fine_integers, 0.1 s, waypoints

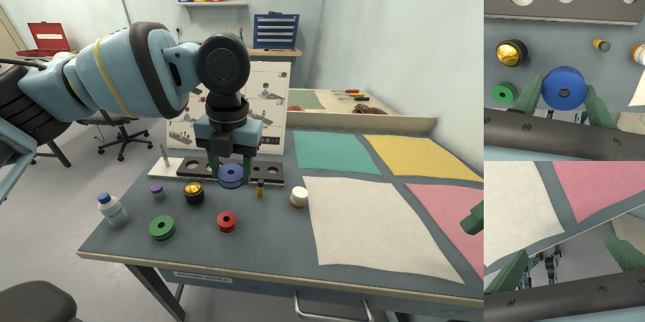R 505 -304 925, 0 0 -100, 0 -100 0, 110. L 495 147 914, 0 0 -100, 6 -100 0, 57. Base. Head 20 38. Camera 241 30 1167, 74 27 -61, 34 -94 0
50494,-30377,92531,-31411,-3,-16,11000,49519,14677,91414,31369,913,8,5717,0,0,0,3503,6596

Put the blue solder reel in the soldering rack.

50473,-30395,92476,-31417,-3,-7,11000,52076,20966,91728,31343,1494,21,5135,-3,-1,0,3576,6744
